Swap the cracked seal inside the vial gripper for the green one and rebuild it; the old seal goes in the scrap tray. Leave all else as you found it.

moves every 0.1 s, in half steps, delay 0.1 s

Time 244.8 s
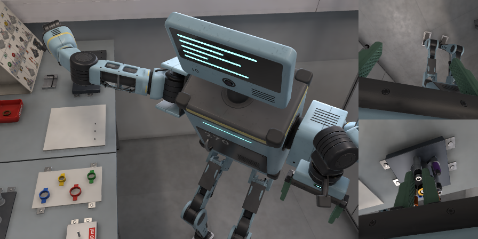C541 R391717576521598503483501599014e422667509 L586676372500600499416500554110e660622391

R503498497480400496486
R500498500496480499500
R499500502514568501500
R497500503523608503500
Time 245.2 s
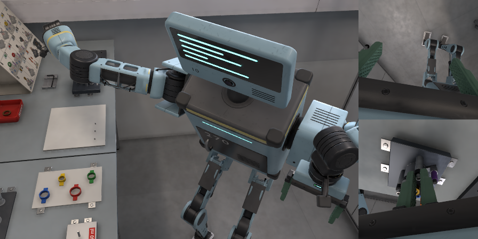C541 R391717576520598503448508585009e422664509 L586676372500600499416500554110e660621391

R499500504525616505500
R499500504525616505500
R501500506522600502514
R500500503504520501505
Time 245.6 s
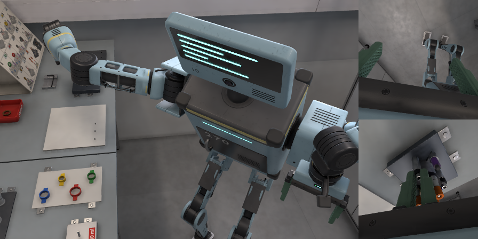C541 R391717577521598503530491595009e422667510 L586676372500600499416500554110e660621391

R498502499486432499500
R500502497478392498500
R501500496477384497500
R501498496475384495500
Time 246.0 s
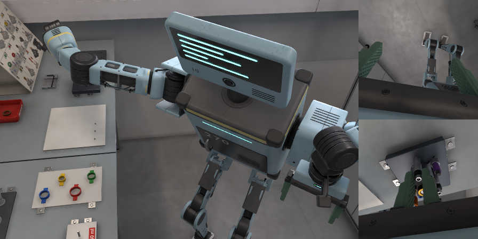C541 R391717576520598503484501599014e422667509 L586676372500600499416500554110e660621391

R501498496480398496486
R500500500496476499500
R499500502513560500500
R499500504517598501500
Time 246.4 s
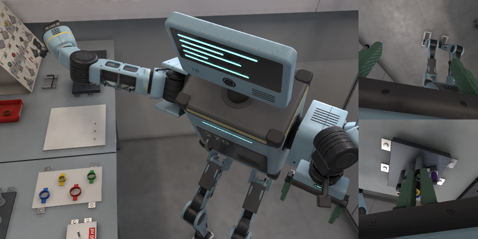C541 R391717576520598503446509584009e422665509 L586676372500600499416500554110e660621391

R499502504516604503500
R501500506510606500500
R499500504503600500500
R500500503500562500500
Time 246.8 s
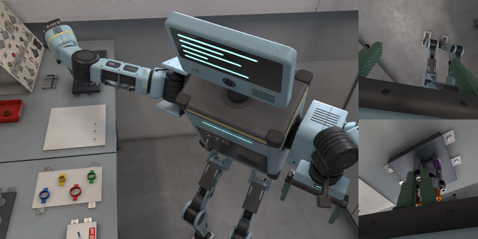C541 R391717577521598495521500598009e422667513 L586676372500600499416500554110e661621391

R500500503502522501500
hold
hold
R500500500500454500514
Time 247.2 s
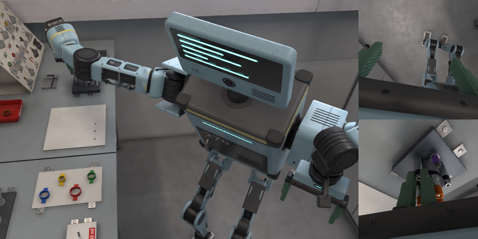C541 R391717577519598492539500592009e423667516 L586676372500600499416500554110e661621391

R500502497500410500505e493494461
R500502497500394500500
R499500494500392500500
R504500495501392498500
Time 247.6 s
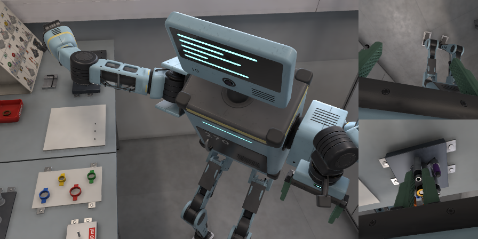C541 R391717576520598504478500597014e422666510 L586676372500600499416500554110e660621391

R504500495501408498486
R500500500500482500500
R499500502500562500500
R497500503500602500500
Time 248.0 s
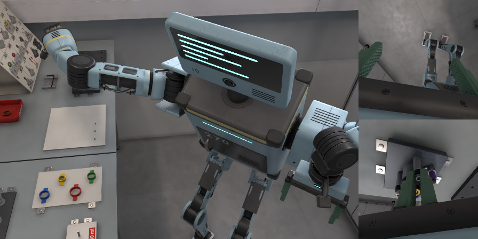C541 R391717576517598511445500584009e421665501 L586676372500600499416500554110e660621391

R497500503500608500500
R499500504500608500500
R499500504502612501500
R499500504500564500515
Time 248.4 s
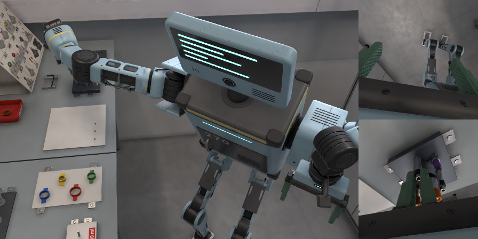C541 R391717577520598495523500597009e422667513 L586676372500600499416500554110e661621391

R500500500500474500504
R500500497502410501500e493488458
R501500496500388500500e496466448
R501498496500386500500e500452446
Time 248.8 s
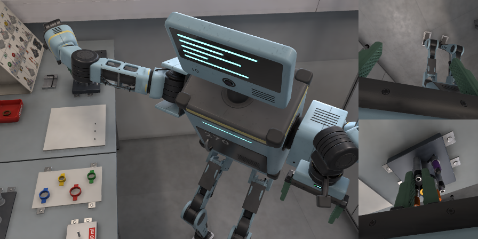C541 R391717577520598501498500600013e422666512 L586676372500600499416500554110e660622391

R503498497501390498500
R503500497501412498487
R498500499501490498500
R497500503500566500500
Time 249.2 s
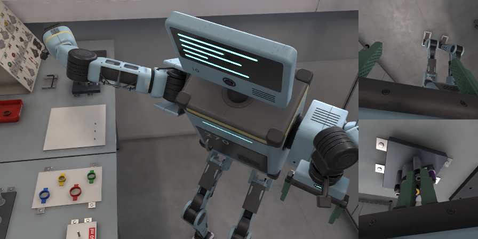C541 R391717576516598513436500577009e422658502 L586676372500600499416500554110e660621391

R499500504500602500500e502514554
R499500504500610500500
R499498504499610502500
R499498504500598503514
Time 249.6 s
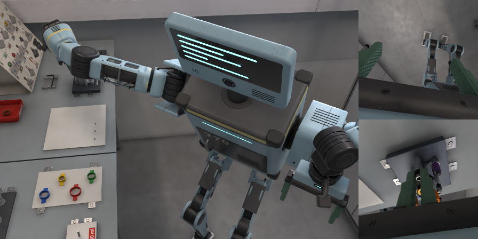C541 R391717576521598499504500600009e423661511 L586676372500600499416500554110e661622391

R500498503502558501505
R500500503500520500500
hold
R500500500500492500500
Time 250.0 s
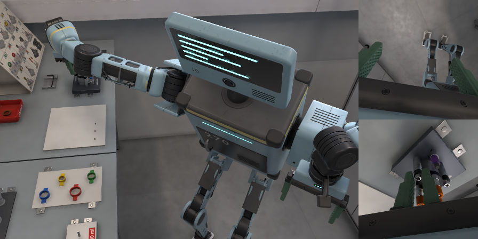C541 R391717577519598492539500592014e424663517 L586676372500600499416500554110e661622391

R500500497500456500500
R498500496500420500500
R499500494500406500500
R501500496501404498500
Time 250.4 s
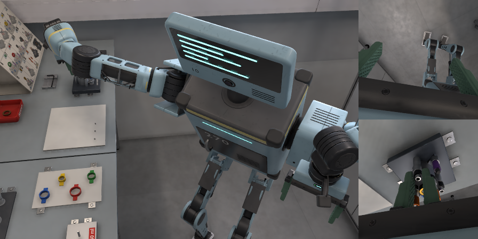C541 R390717577520598500500500600014e423662513 L586676372500600499416500554110e660622391

R503500497501406498500e498482449
R503500497500414500486
R501500498500448500500
R501500498501482498500
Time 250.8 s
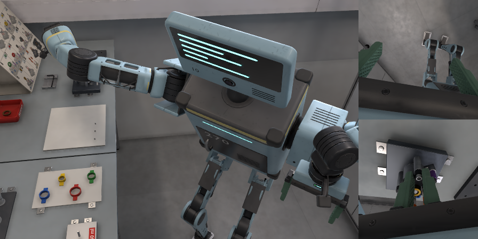C541 R391717576516598512440500580009e422659503 L586676372500600499416500554110e660621391

R500500500
hold
hold
R499500502499540502500
R497500503499574502500
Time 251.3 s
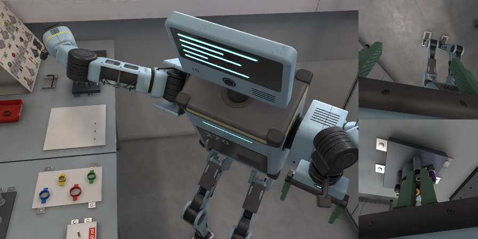C541 R391717576516598513437500578009e422658502 L586676372500600499416500554110e660621391

R500500503500556500500
hold
R500500500
hold
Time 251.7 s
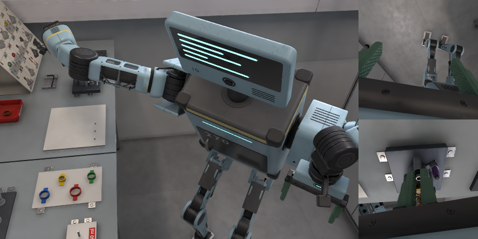C541 R391717576520598507468500595009e422661507 L586676372500600499416500554110e661621391

hold
R499500502500540500500
R499500504500574500500
R500500503500556500500
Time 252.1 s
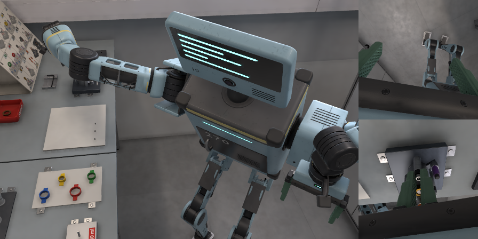C541 R391717576520598504479500598009e422661509 L586676372500600499416500554110e660621391

hold
hold
hold
R500500503500540500500
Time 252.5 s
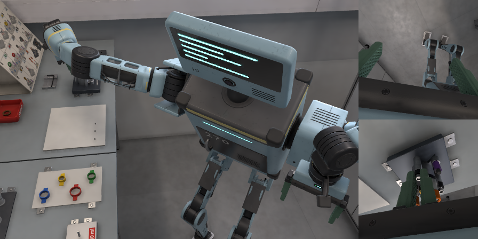C541 R391717576521598499504500600008e423662512 L586676372500600499416500554110e660621391

R499498504500574500500
R500498503500556500500
hold
R502500501502504501500
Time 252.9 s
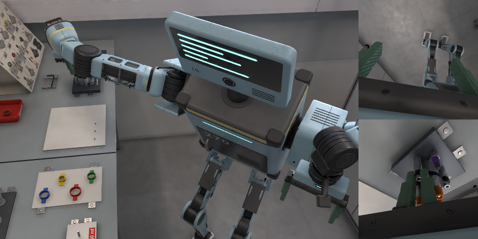C541 R391717577520598492538500593009e424663517 L586676372500600499416500554110e661621391

hold
hold
R502500501500500500515
R502500501500500500505
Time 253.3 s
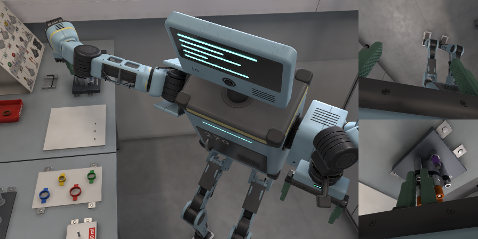C541 R391717577519598492539500592009e424663516 L586676372500600499416500554110e660621391

hold
hold
R497494500
R493468502
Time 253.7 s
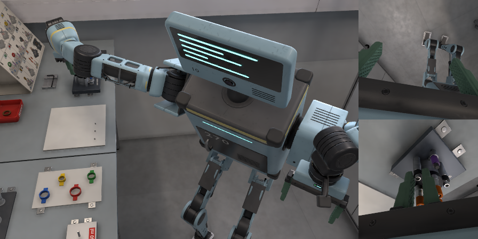C541 R391717577519598492539500592014e424663516 L586676372500600499416500554110e660621391

R489442504500498500500
R494442508499492502500
R500456510498480506500
R507478514495460512500
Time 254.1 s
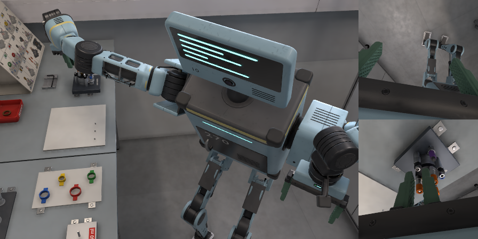C541 R389708578519598492537500593014e425661520 L586676372500600499416500554110e660621391

R513494513493444515500
R519500515492436516500e503478484
R521502515493434518500
R521502515493434518500
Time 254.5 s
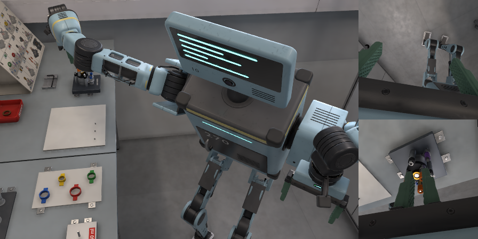C541 R392705581511599493499507600014e425657517 L586676372500600499416500554110e660621391

R520502514494434516500
R520504514493434515500e502502501
R520502514492434516500e502506507
R521502515492434516500e504502514
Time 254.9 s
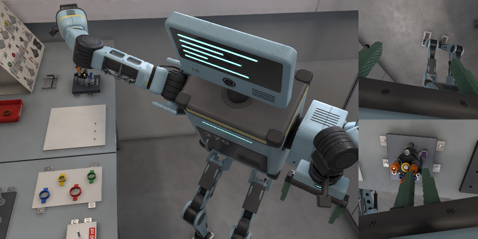C541 R396706584501600491451509587014e426654517 L586676372500600499416500554110e660621391

R523502513492436516500e503510515
R523502513493436518500e502514520
R521502512493438518500
R512502507494460511500
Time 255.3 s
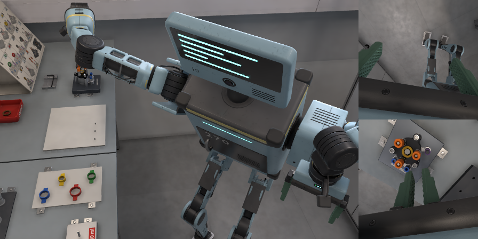C541 R401706587494599484415503553014e426656520 L586676372500600499416500554110e660621391

hold
hold
hold
hold
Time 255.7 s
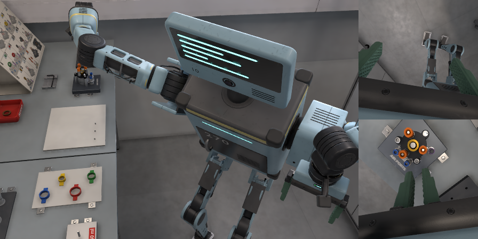C541 R403706588492598480407500537014e427656523 L586676372500600499416500554110e661622391

hold
R501498498
hold
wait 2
R499522494500502500500
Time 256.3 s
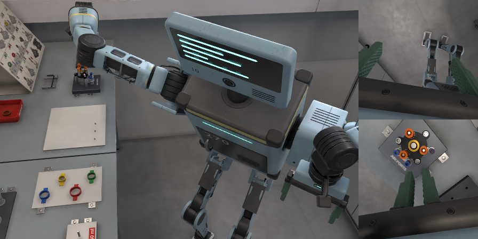C541 R403706587492598480407500537014e427656523 L586676372500600499416500554110e660622391

R499544489
R496548489
R496542492
R498532493
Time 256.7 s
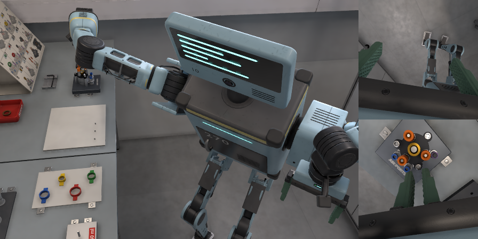C541 R403713586492598480408500538014e426657521 L586676372500600499416500554110e660622391

R498520496
R500510497
hold
hold
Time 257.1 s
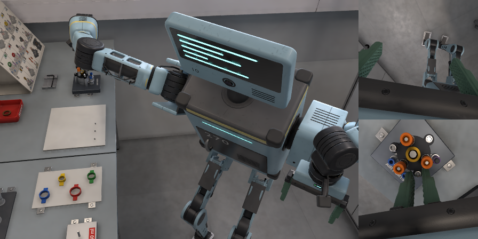C541 R402718585492598481408500538014e426658520 L586676372500600499416500554110e660622391

R499496502503466505500
R497492503505432512500
R496492502506420515500e499508502
R497496500504432514486e497516497
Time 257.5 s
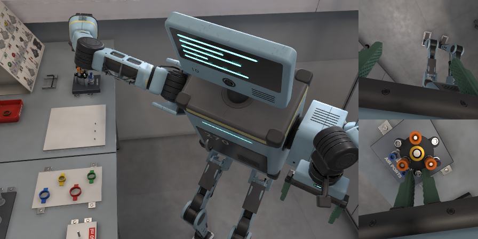C541 R402717585492598481401495514014e426657520 L586676372500600499416500554110e660622391

R500500500500498500500
R506502499496572486500
R507502498491608480500
R507502498491614477500
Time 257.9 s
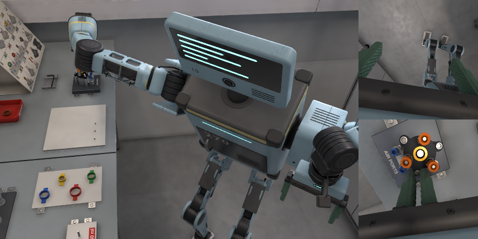C541 R402717585492598481401494511009e425660519 L586676372500600499416500554110e660621391

R507502498491614477500
R505502497491600480514
R503502500498518496505
R499500502505432512500
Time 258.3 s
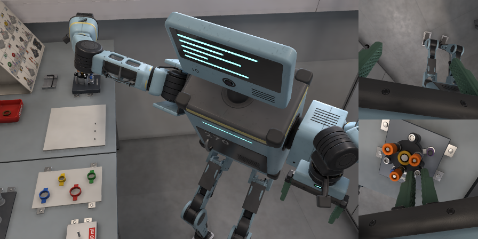C541 R403717584492598481440510579018e425660519 L586676372500600499416500554110e660621391

R497500500508392519500
R496500502509384520500
R496500502509384523500
R494498501508400519486
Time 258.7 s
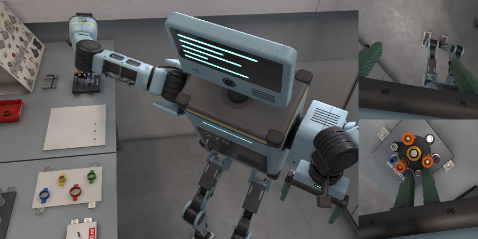C541 R402717585492598481403498526014e425660520 L586676372500600499416500554110e660621391

R497498500502480504500
R506500499495568488500
R507500498491608480500
R507500498491616477500
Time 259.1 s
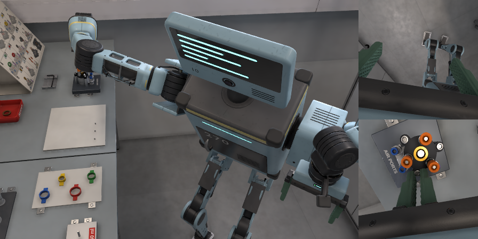C541 R402717585492598481401493509009e425660520 L586676372500600499416500554110e660621391

R505500497491618477500
R505500497491602480514
R503500500497518495505
R499502502504432511500
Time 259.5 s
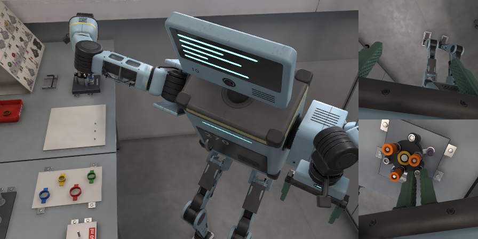C541 R403717584491598481440510579009e425660519 L586676372500600499416500554110e660621391

R496500502509392520500
R496500502511384522500
R496498502511384522500
R496500502508400519487
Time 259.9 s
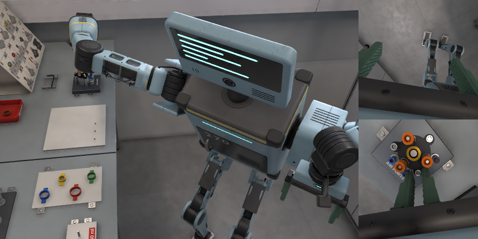C541 R402717585492598481403497526014e425660519 L586676372500600499416500554110e660621391

R500500500502480504500
R506502499495568488500
R507502498491608480500
R507502498489616475500
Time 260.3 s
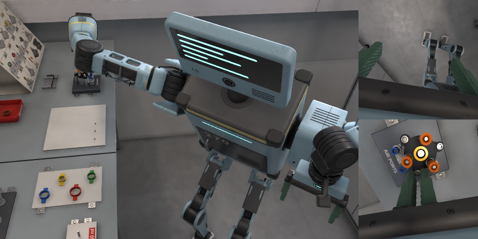C541 R402717585492598481401493508008e425660519 L586676372500600499416500554110e660621391

R505502497489618475500
R505502497491604480514
R501502498498522496506
R499502502504434511500
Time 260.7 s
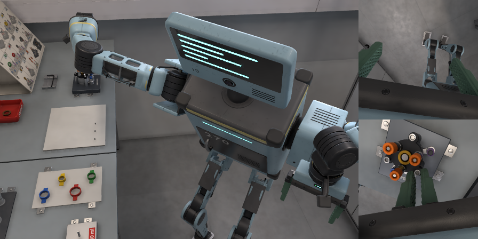C541 R403717585492598481439510578018e425661519 L586676372500600499416500554110e660621391

R496502502508394519500
R496500502509386523500
R496498502509384523500
R497498500508400519486
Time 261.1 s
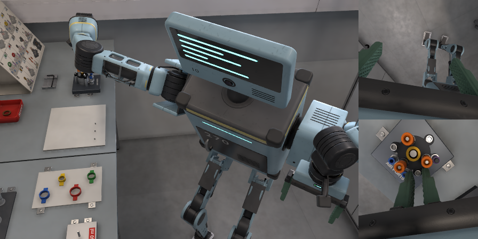C541 R402717585492598481403497526014e425660520 L586676372500600499416500554110e660621391

R500500500502480504500
R506502499496568486500
R506502499492610478500
R507502498491618477500
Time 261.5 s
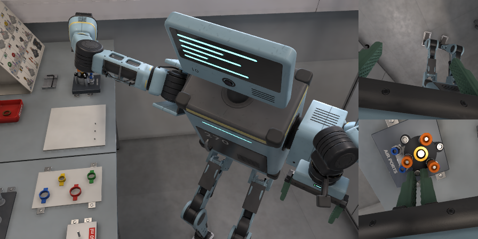C541 R402717585492598481401493508008e425660519 L586676372500600499416500554110e660621391

R505502497491618477500
R505502497491602480514
R501502498497520495506
R499504502504434511500
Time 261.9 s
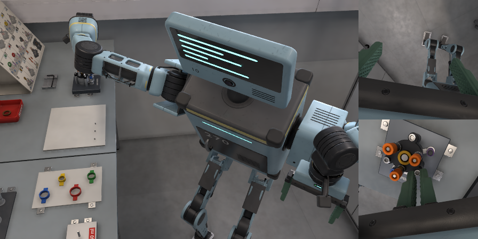C541 R403716584492598481439510579010e425661519 L586676372500600499416500554110e660621391

R497502503508394519500
R497500503508386522500
R496498502509384523500
R494498501509400520486
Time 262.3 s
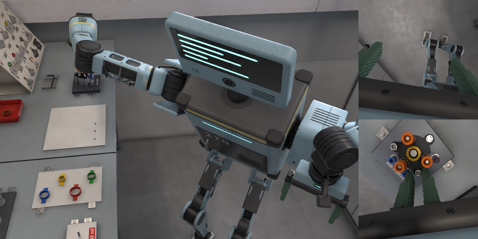C541 R402717585492598480403497526014e425660520 L586676372500600499416500554110e660621391

R498500499502480504500
R506502499493568486500
R507502498491608480500
R507502498491616477500
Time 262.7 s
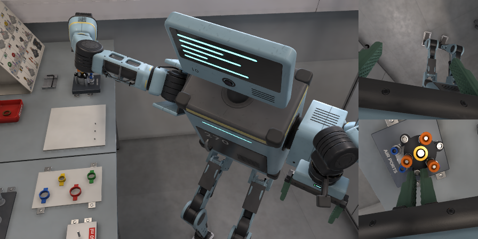C541 R402717585492598481401493508009e425660520 L586676372500600499416500554110e660621391

R505500497489618475500
R505500497491602480514
R501500498499520494505
R497500500505432512500
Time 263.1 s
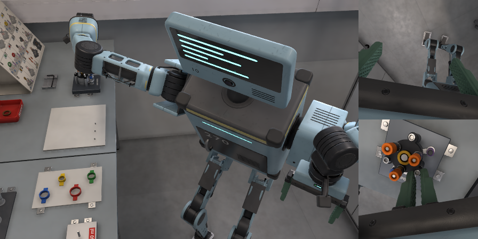C541 R403717585492598481439510579017e425661519 L586676372500600499416500554110e660621391

R496500502508392519500
R497500503508384522500
R496500502509382523500e503488503
R494500501509400520487
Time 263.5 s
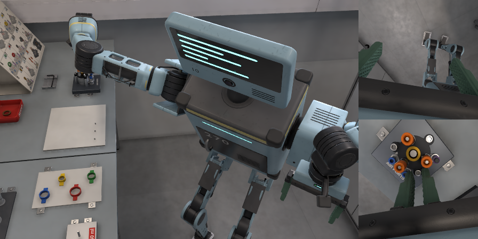C541 R402717585492598480403498526014e425661520 L586676372500600499416500554110e660621391

R498500499502482504500
R506500499495568488500
R507500498491608480500
R507500498491616477500
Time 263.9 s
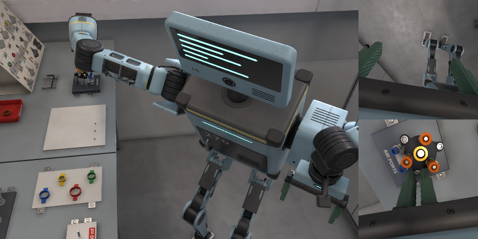C541 R402717585492598481401493508009e425659520 L586676372500600499416500554110e660621391

R505500497489618475500
R505500497491602480514
R503502500498524493505
R499502502505442509500
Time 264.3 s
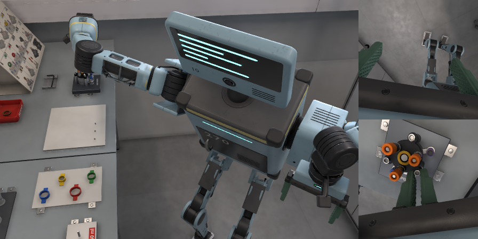C541 R403717585492598481439510579016e425660519 L586676372500600499416500554110e660621391

R496500502506402518500
R496498502506394521500
R496500502509394520500
R494500501508402519500
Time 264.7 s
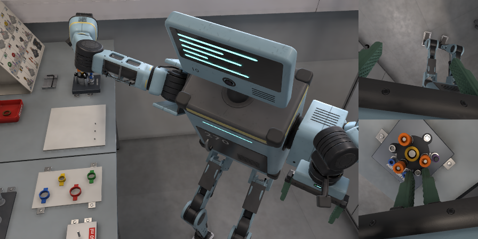C541 R402717585492598480405499532014e425660520 L586676372500600499416500554110e660621391

R496500499505440512500
R500500500502480504500
hold
R502500501500500500500
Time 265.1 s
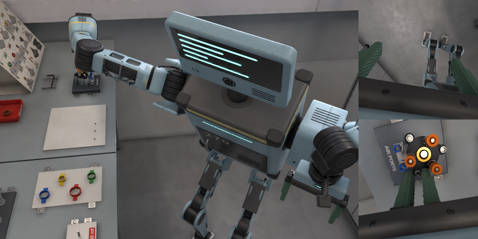C541 R402717585492598481402489486014e425659520 L586676372500600499416500554110e660621391

hold
R500500500
R500500500498508499486
R500500500496544492500
R506502499494582482500
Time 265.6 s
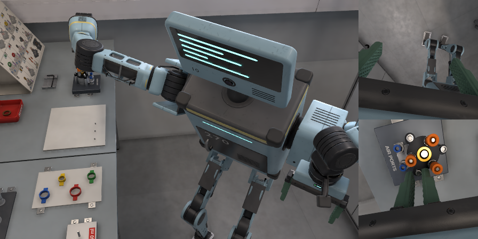C541 R401717585492598481401489488010e425659520 L586676372500600499416500554110e660621391

R506502499492600481500
R506500499491604480500
R505500497492606478500
R504500498492590481514
